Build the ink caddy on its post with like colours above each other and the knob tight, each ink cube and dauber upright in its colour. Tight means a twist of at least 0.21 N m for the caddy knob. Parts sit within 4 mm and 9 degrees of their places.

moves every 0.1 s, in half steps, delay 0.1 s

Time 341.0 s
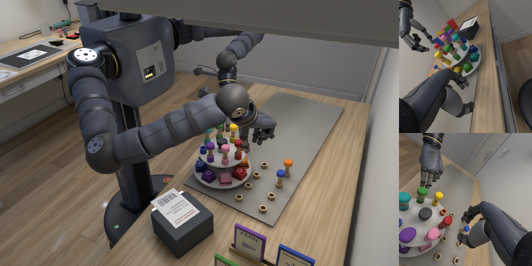C535 R531629415502600504573495568031t515524625i523570625m507570625r490540566l479539560e442609386 L516651476500600500500500600041t516481624i523426625m506425625r490459566l478462559e559589568

R524524499500524498500
R526522498500522498500
R529520500500522500500e507500505
R531522499498522500500
R529522500498524498500
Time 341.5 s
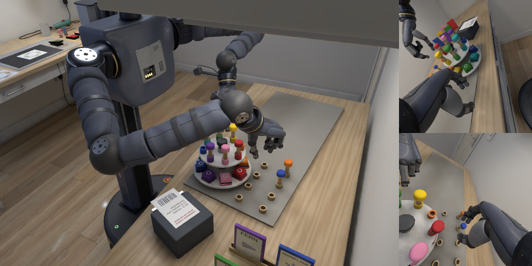C535 R539635414503600503586496552031t515524625i523570625m507570625r490540566l479539560e443610388 L516651476500600500500500600041t516481624i523426625m506425625r490459566l478462559e559589568

R526522498500524498500
R526520498500522500500
R526522498500522500500
R527524500500524500500
R528524498498524500500
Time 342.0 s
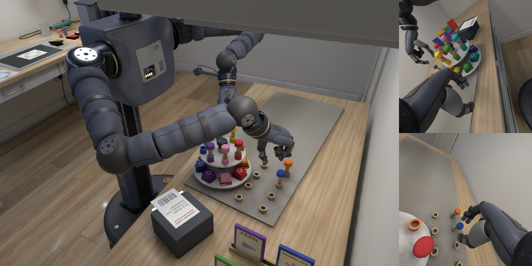C535 R546641414504600502595496532031t515524625i523570625m507570625r490540566l479539560e446613390 L516651476500600500500500600041t516481624i523426625m506425625r490459566l478462559e559589568

R530522497498522498500
R526524496498520498500
R520530497500518500500
R512530497500512500500
R504526499
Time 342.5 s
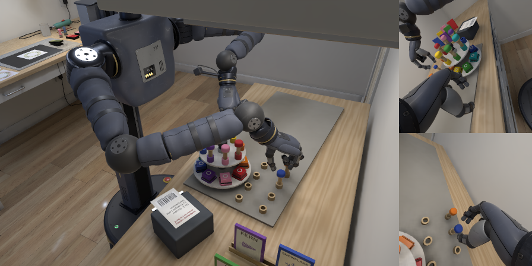C535 R552648413504600501599496515031t515524625i523570625m507570625r490540566l479539560e450615393 L516651476500600500500500600041t516481624i523426625m506425625r490459566l478462559e559589568

R500522500
R500520500
R500520500
R500518502
hold
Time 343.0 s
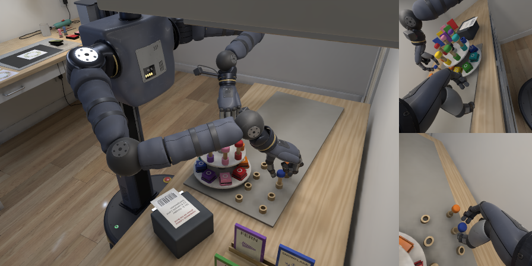C535 R552654413504600501599496515031t515524625i523570625m507570625r490540566l479539560e449618394 L516651476500600500500500600041t516481624i523426625m506425625r490459566l478462559e559589568

R498502500
hold
hold
Rt500505500i500495500m500496500
hold
Rt500505500i500495500m500495500
